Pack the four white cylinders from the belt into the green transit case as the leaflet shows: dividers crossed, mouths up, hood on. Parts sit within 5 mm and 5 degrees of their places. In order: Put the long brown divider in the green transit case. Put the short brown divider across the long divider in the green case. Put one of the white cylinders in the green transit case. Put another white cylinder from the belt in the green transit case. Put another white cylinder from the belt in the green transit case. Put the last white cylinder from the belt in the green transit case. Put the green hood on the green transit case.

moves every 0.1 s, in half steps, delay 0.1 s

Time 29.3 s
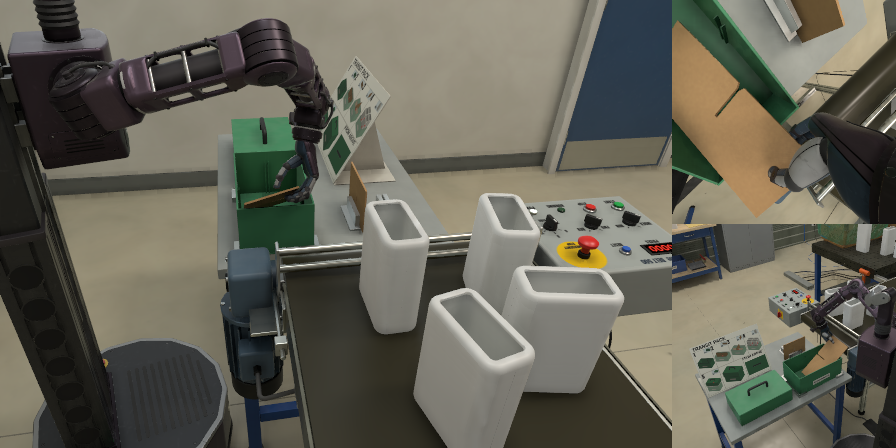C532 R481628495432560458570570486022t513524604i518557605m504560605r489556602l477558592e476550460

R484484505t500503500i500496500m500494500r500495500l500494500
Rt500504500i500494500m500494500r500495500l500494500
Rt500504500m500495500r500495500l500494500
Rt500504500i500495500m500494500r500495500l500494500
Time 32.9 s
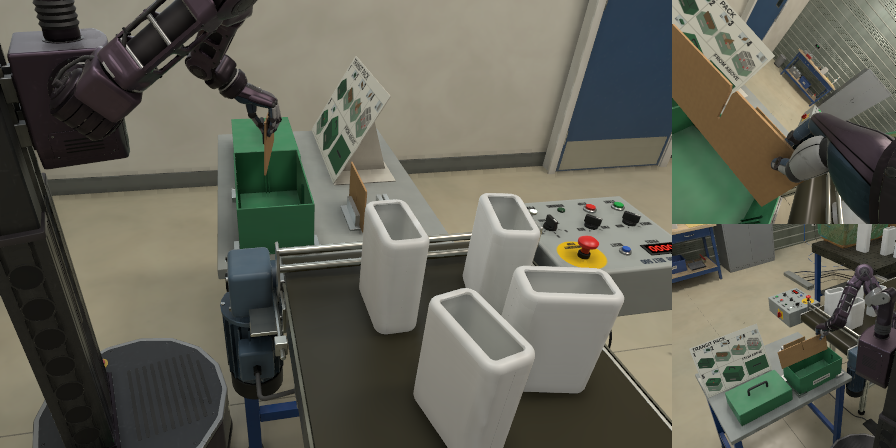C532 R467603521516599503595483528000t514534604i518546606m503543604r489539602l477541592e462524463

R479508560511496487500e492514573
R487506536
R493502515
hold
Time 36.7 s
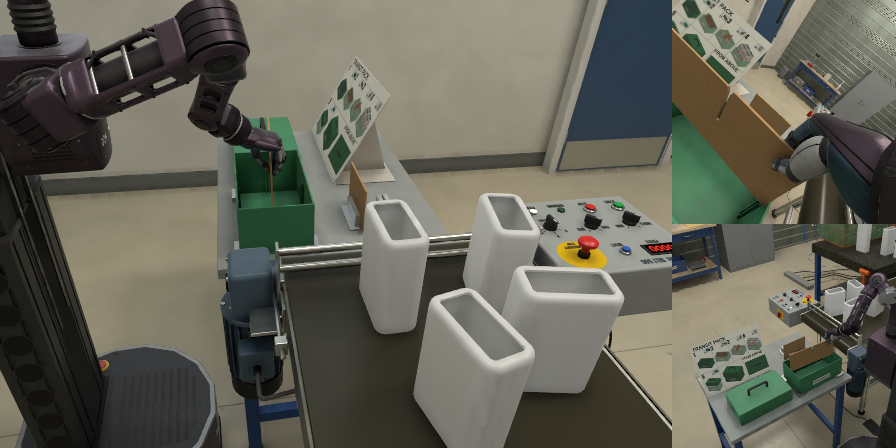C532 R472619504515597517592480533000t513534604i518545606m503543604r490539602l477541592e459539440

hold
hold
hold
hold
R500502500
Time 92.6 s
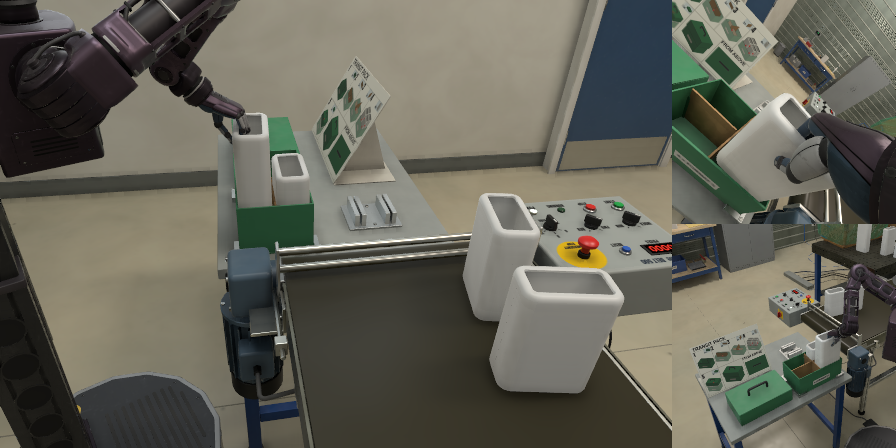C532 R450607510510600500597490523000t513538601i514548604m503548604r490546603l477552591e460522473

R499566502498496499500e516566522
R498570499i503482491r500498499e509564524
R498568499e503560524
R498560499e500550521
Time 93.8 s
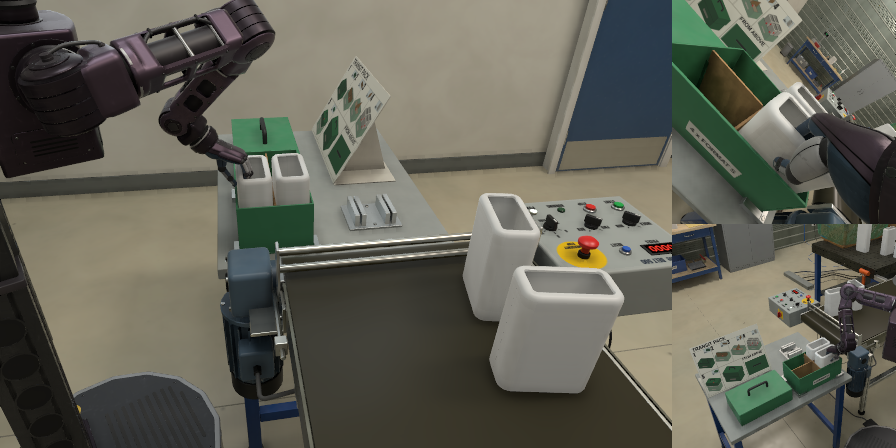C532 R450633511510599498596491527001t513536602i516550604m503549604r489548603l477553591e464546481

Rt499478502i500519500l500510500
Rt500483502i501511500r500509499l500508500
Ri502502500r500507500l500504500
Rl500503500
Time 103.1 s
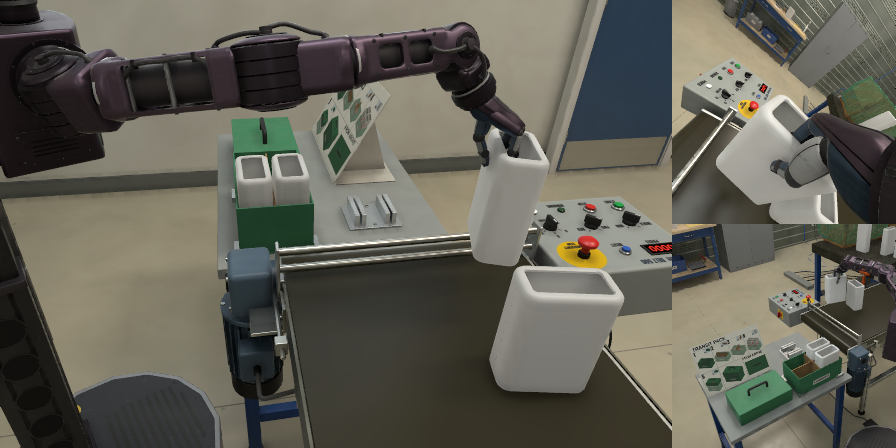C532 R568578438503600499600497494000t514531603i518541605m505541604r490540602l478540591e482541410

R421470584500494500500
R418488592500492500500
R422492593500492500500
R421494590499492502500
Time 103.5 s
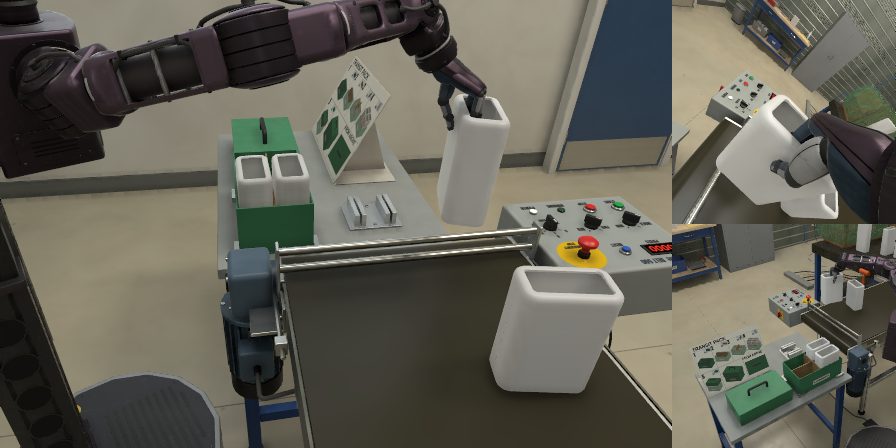C532 R554571453503600499600497497000t514531603i518541605m505541604r490540602l478540591e480534407

R417494589499492502500e497478522
R420494588500494500500e497476529
R419494590500494500500e499476537
R419494590500492500500e499478544
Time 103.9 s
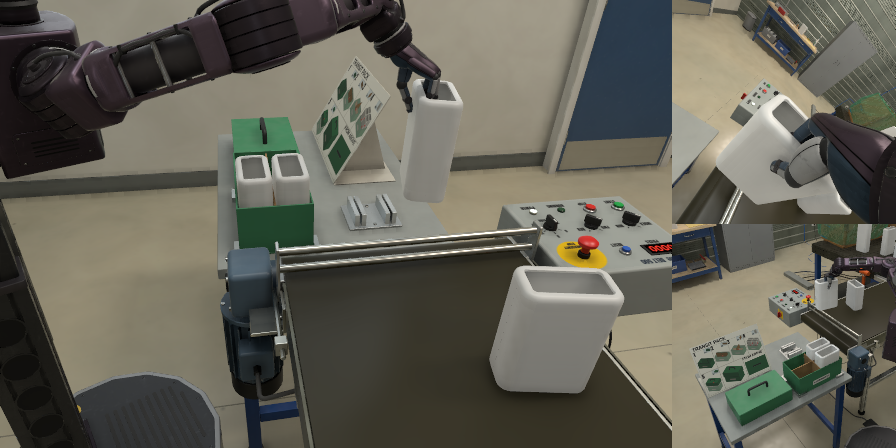C532 R539570471503600499600497502000t514531603i518541605m505541604r490540602l478540591e479530412

R420494588502492501500e493468548
R420492586502492501500e487460555
R418492585500492500500e485462560
R416492587500494500500e480460569
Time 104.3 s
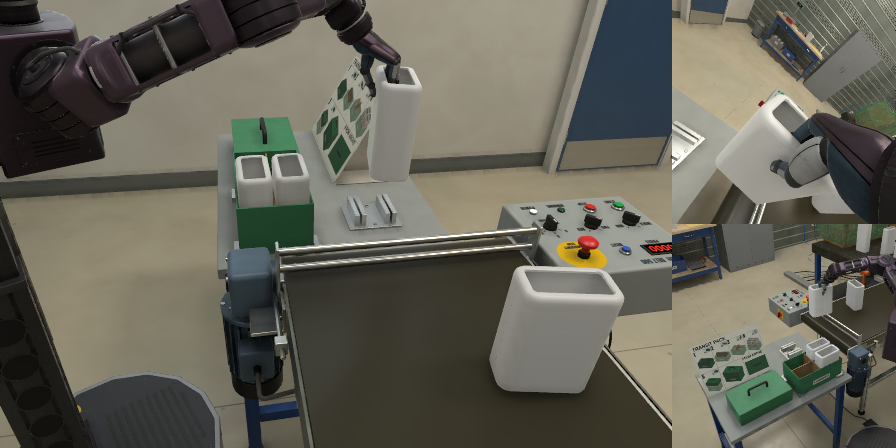C532 R526569486503600500600497507000t514531603i518541605m505541604r490540602l478540591e478523421

R416494587500494500500e477464572
R417494589500494500500e476472574
R417496589500492500500e471472579
R417494591500492500500e463470583
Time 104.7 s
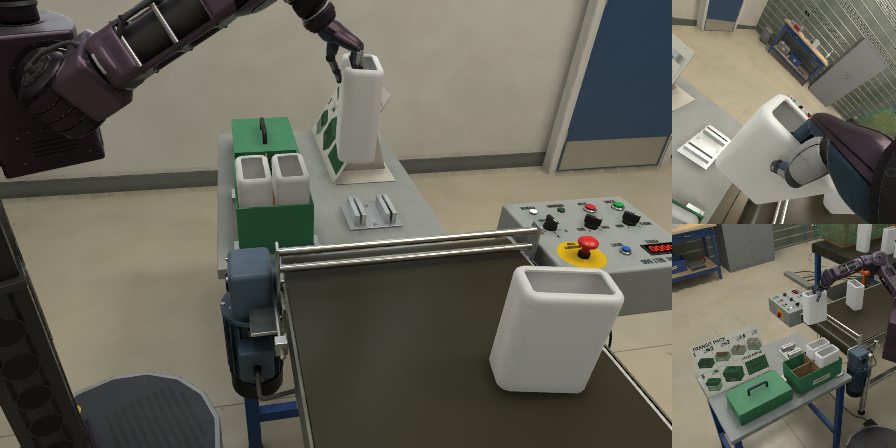C532 R510568503503600499599497511000t514531603i518541605m505541604r490540602l478540591e474517436

R417492589500492500500e459476582
R417494591500494500500e461490582
R419496590500494500500t501528485r500498499l499500500e461500582
R420498588500494500500e459504582
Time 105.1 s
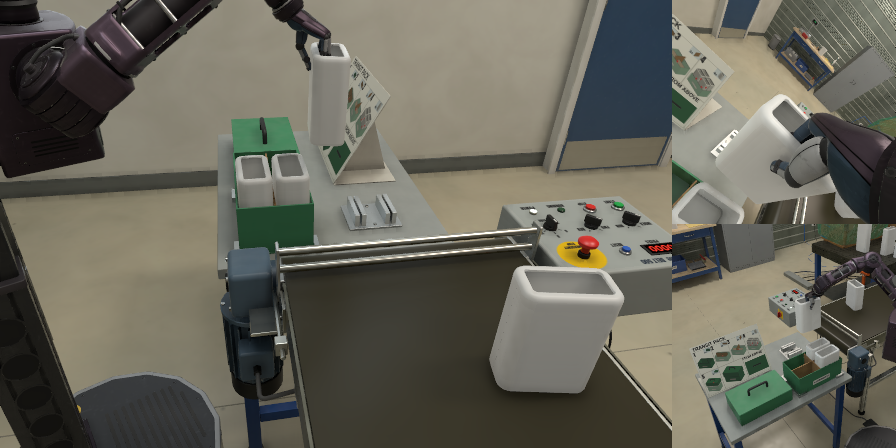C532 R492567524503600499599497516000t514531603i518541605m505541604r490540602l478540591e466512452

R418498585502494501500e456508578
R419508583503494499500e463524578
R424524581501494498500e476548574
R439556567e493570567
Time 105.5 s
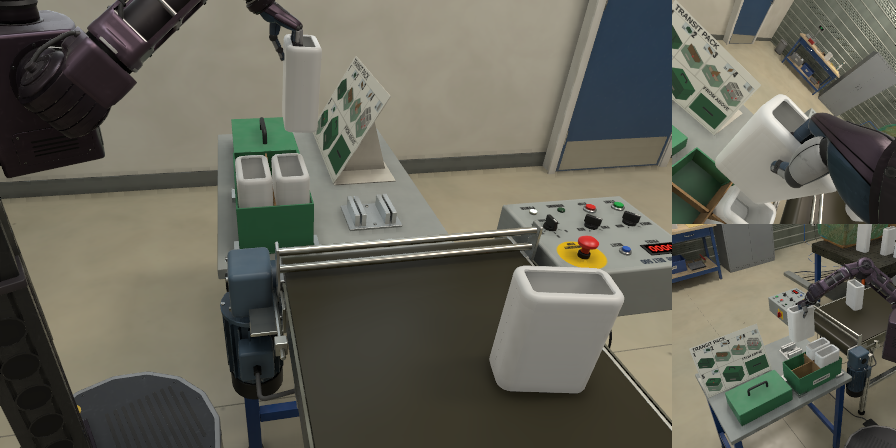C532 R477568541502600500598498520000t513531603i518541605m505541604r490540602l477540591e458514468

R455584549e503578556
R471598531e508576540
R481596519e507570530
R489580509e511564518
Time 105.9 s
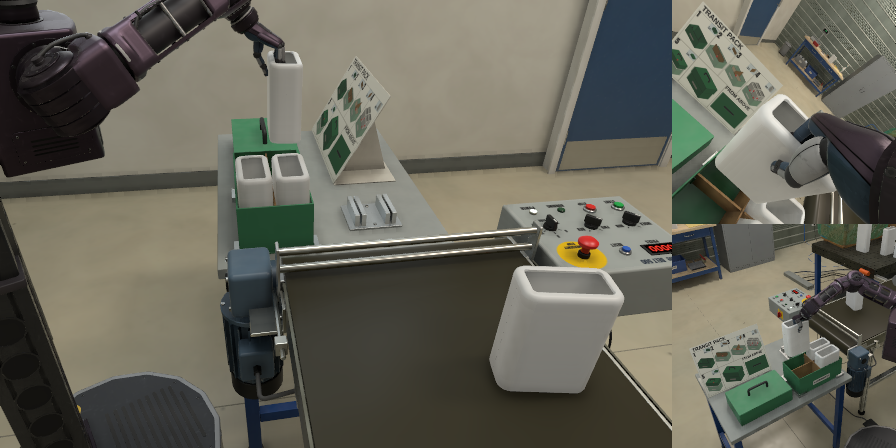C532 R468583552503600499598497522000t513531603i518541605m505541604r490540602l477540591e458529480

R493560502
R496534499
hold
R498500499
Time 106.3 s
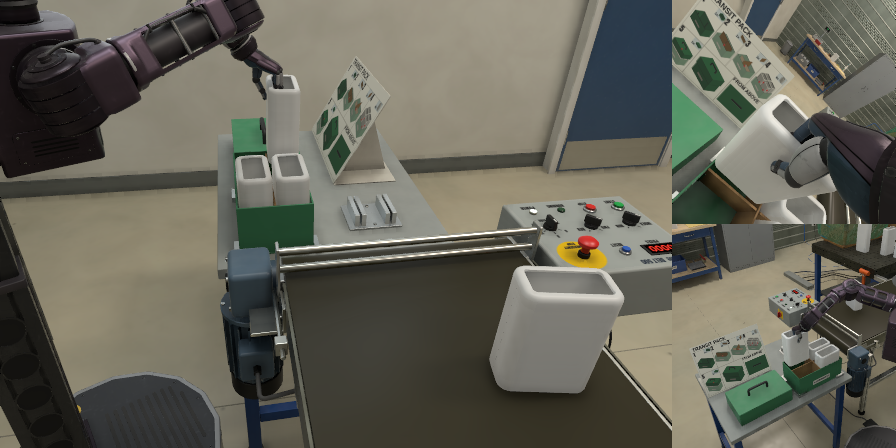C532 R466596553503600500598497522000t513531603i518541605m505541604r490540602l477540591e459539483

hold
hold
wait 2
R499498497
hold
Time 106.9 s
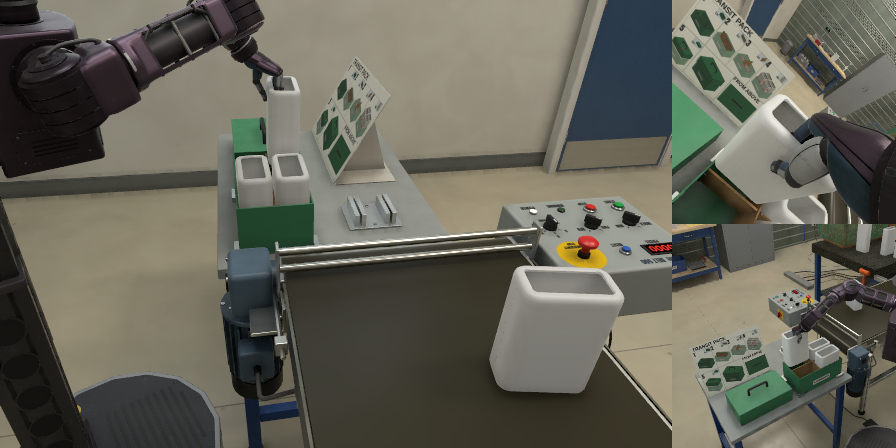C532 R467596553503600500598497522000t513531603i518541605m505541604r490540602l477540591e459539483

hold
hold
R497500497
R497502495501498498500
R499504491501496496500
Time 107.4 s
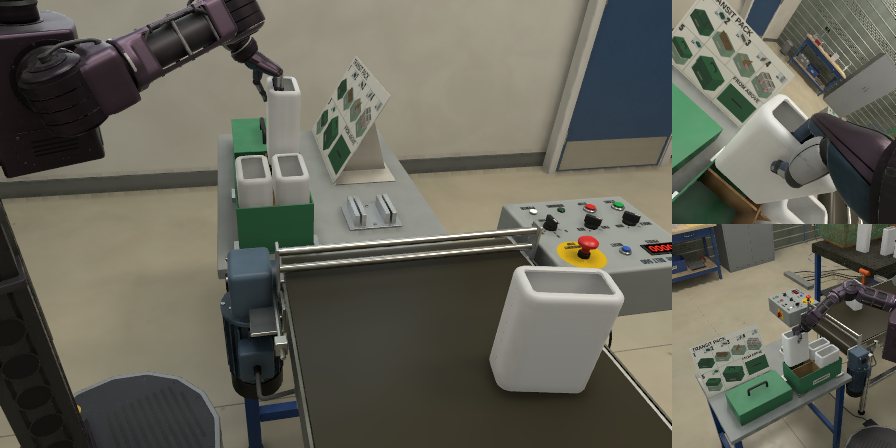C532 R467596553503600500598497522000t513531603i518541605m505541604r490540602l477540591e459539483

R497504489502496494500
R497506489
R496508492e508510496
R497510495501498498500i497479488r501497499
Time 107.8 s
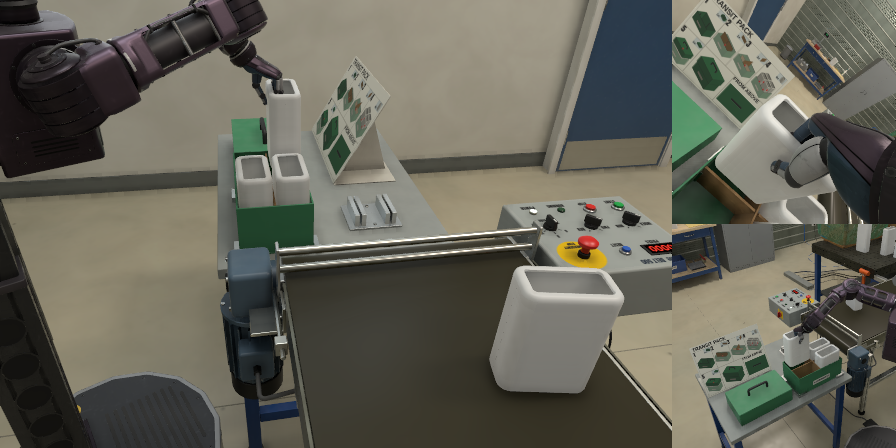C532 R467598551505600501597495524000t513531603i518541605m505541604r490540602l477540591e461539482

R497510497
R497510497
R496510499
R496510499
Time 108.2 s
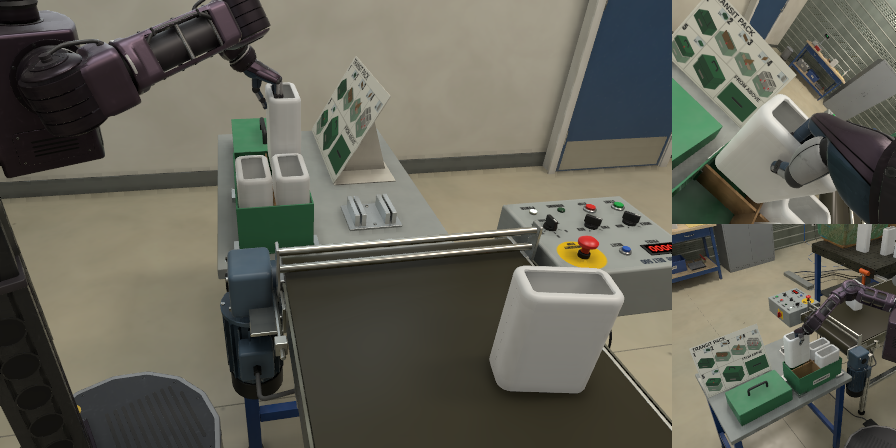C532 R467600550506600501597494525000t513531603i518541605m505541604r490540602l477540591e462541481

R497510501
R496512499
R496512499
R499510497
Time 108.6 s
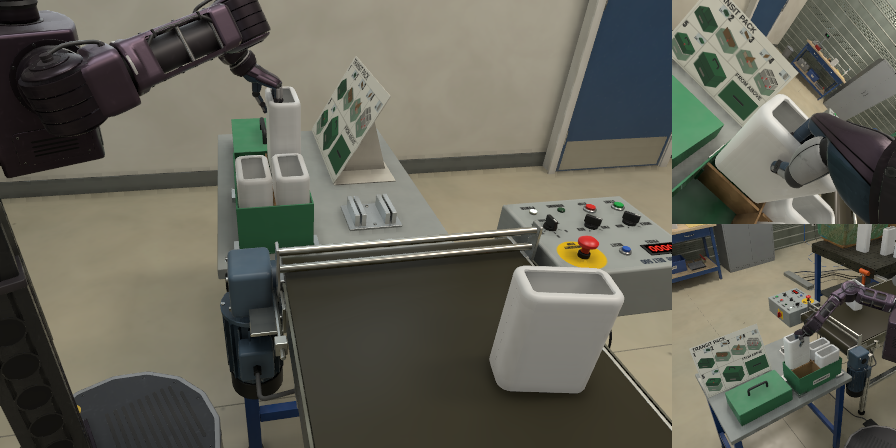C532 R466603551506600501597494524000t513531603i518541605m505541604r490540602l477540591e462542482

R499508497e504514501
hold
R496502499
hold
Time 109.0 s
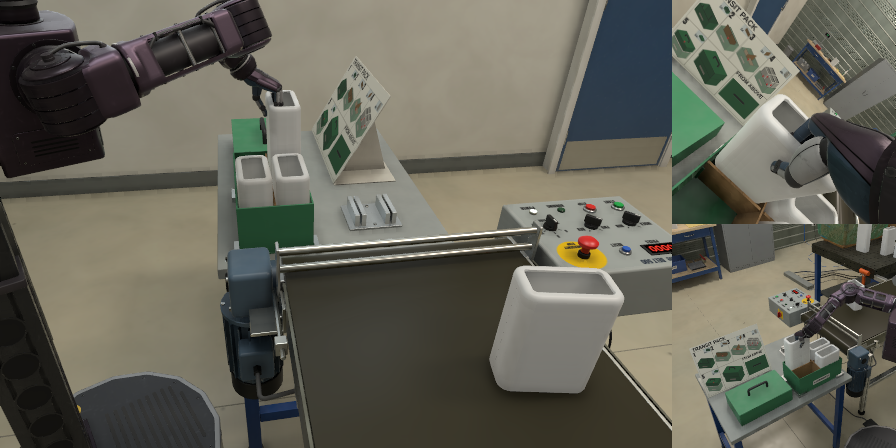C532 R467605550506600501597494524000t513531603i518541605m505541604r490540602l477540591e463544482

hold
hold
R497518501
R497540501
R497560503e502552507
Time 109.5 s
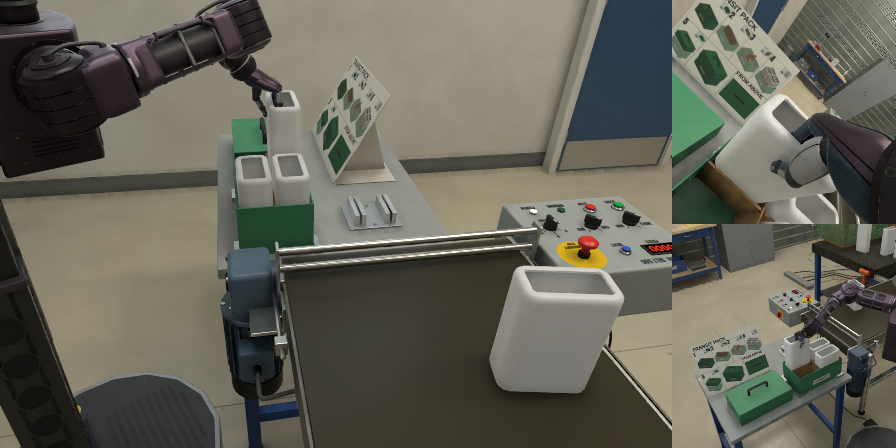C532 R466606550506600501597494525000t513531603i518541605m505541604r490540602l477540591e462545482

R497566503501502498500e499564510
R497570501e500566506
R498570499e497566503
R498558499e498558499
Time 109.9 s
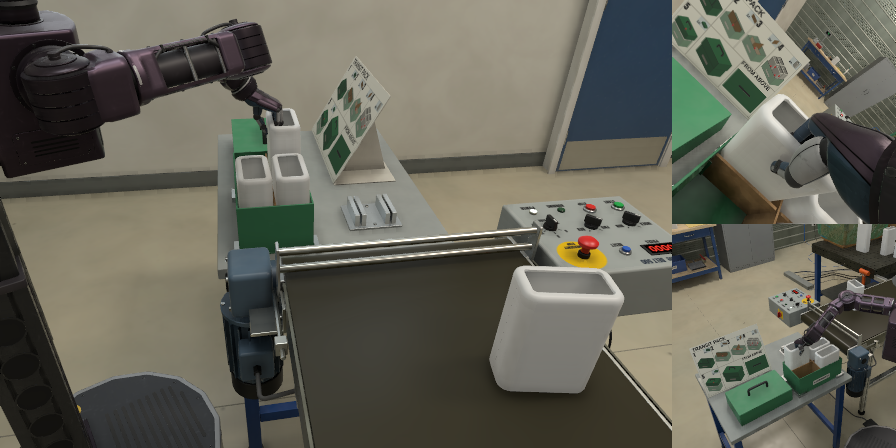C532 R466619551506600501597494524000t513531603i518541605m505541604r490540602l477540591e462557484

R498548499e496550501
R498538499e496540499
R498528499t500521491i498484491m499495497e496528499
R498516499t500508497i499494497m500498499r500499500e499518497
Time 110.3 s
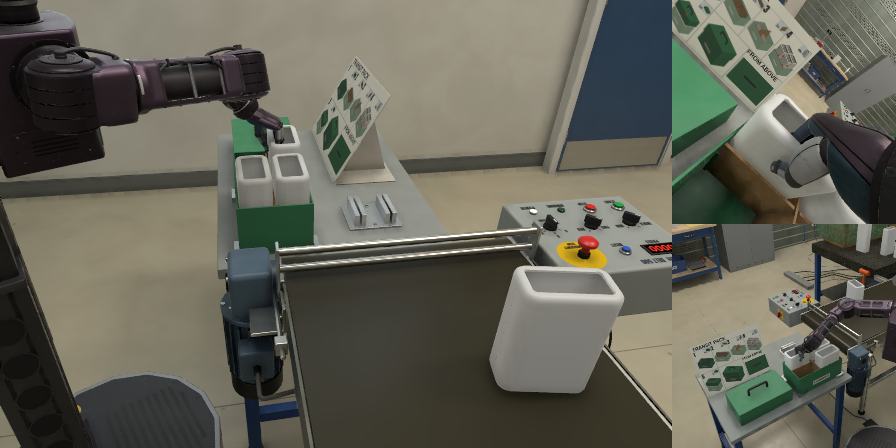C532 R466629551506600501597494524000t513531603i518541605m505541604r490540602l477540591e462567483

R498506499t500499500i500501500m500501500r500501500l500501500
Rt500497500i500503500m501503500r500504500l500503500
Rt500496500i501506501m501505500r500506501l499504500
Rt499483501i501523501m501520501r500523501l499522501
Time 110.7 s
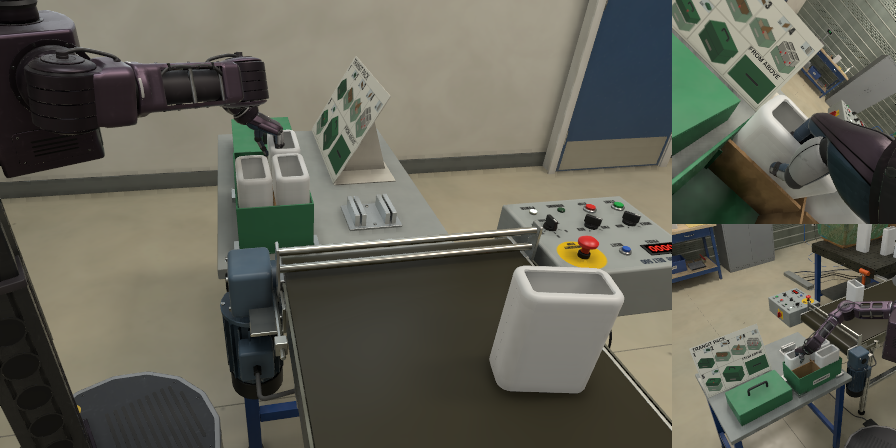C532 R466632551507600501597493524002t514528603i518543605m505542604r490541602l477541591e461569483

Rt499478500i500523500m500518501r500519500l499522501
Rt499487501i499517500m499514501
Rt500497500i499506499m498509500r500508499l500509499
Rr500505500l501505499
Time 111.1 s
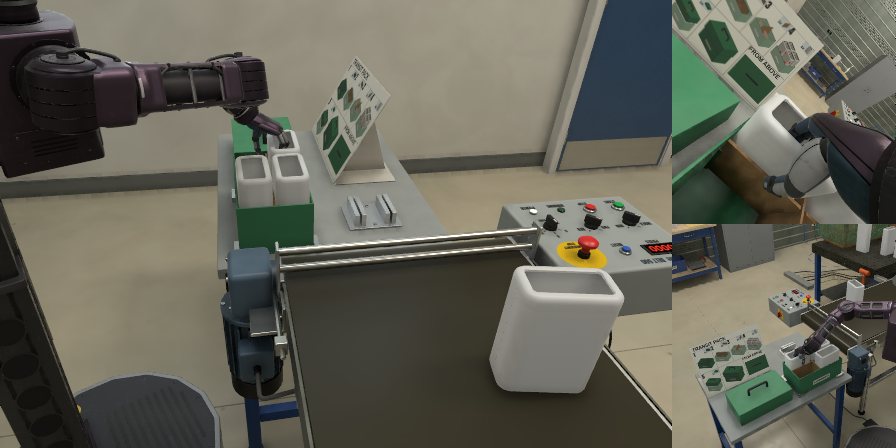C532 R466632551507600501597493524036t513512604i518563606m505559605r490560603l476560592e461569483

Rm499504500l501504500
hold
hold
R498472499e504474501
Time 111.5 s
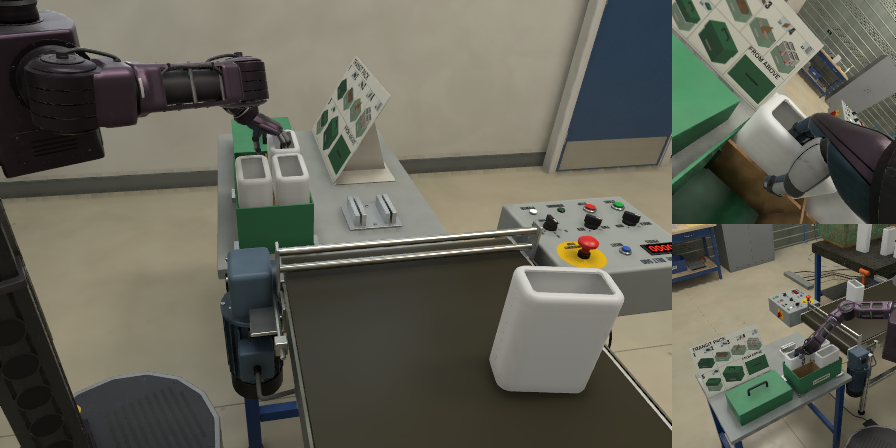C532 R466632551507600501597493524040t513512604i518565605m504565605r490565603l477568592e461569483

R500444500e506444502
R501420498e508422501
R499414497499500502500e506420495
R499426497498500506500e506442494
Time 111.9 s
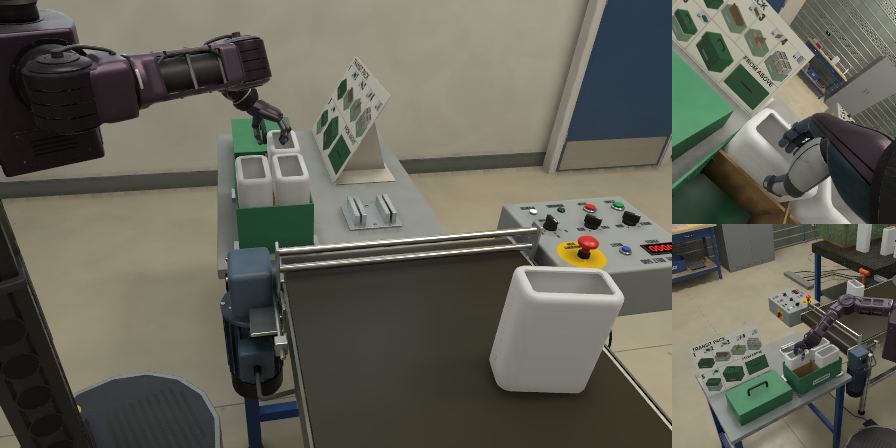C532 R467621551507600501597493524040t513513604i518565605m504566605r490565603l477568592e462560483

R498446499498500508500e504462493
R498472499498500508500
hold
hold
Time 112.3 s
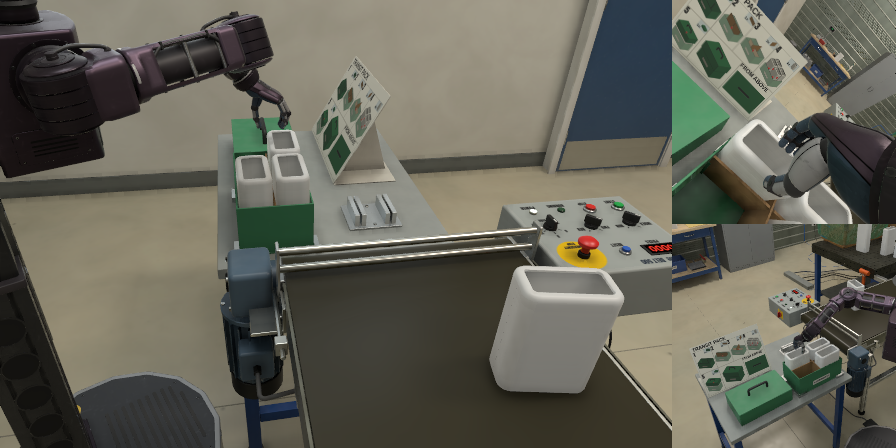C532 R467612551502600500597498524040t513513604i518565605m504566605r490565603l477568592e463552482

hold
B500498500
B500491500
B500482499
R502498494 B500472498
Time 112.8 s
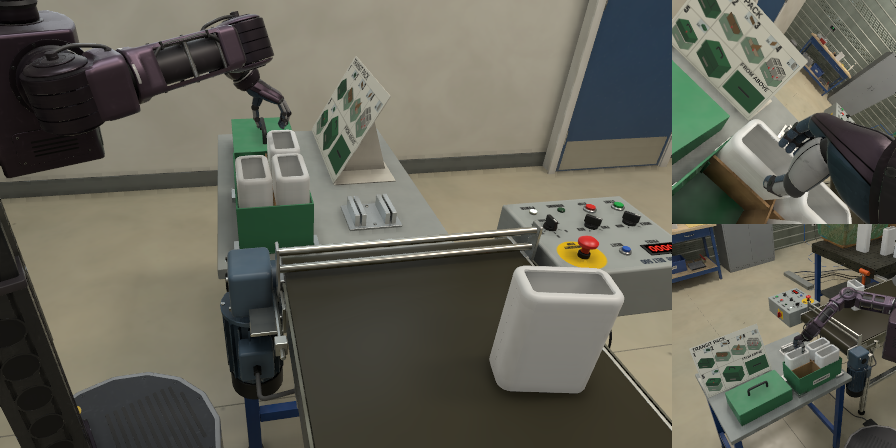C532 R467612550502600500597498524040t513513604i518565605m504566605r490565603l477568592e464552481

B500463497
B501455497
B501448497
B500441497
